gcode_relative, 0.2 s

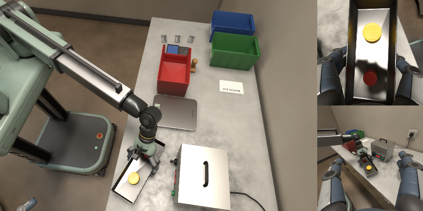R 474 -470 312, 69 68 -24, 70 -72 -1, 126, tips 0 -75 146, 12 74 147, -12 74 147. L 635 -244 30, -8 -48 -87, -92 37 -12, 94, tips 0 58 146, 12 -54 147, -12 -53 147. Camera 696 -380 786, -3 49 -87, 99 13 3

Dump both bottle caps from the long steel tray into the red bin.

T2 G91 G1 X-1.2 Y2.8 Z17.9 A0.0 B0.0 C0.0 S79.7
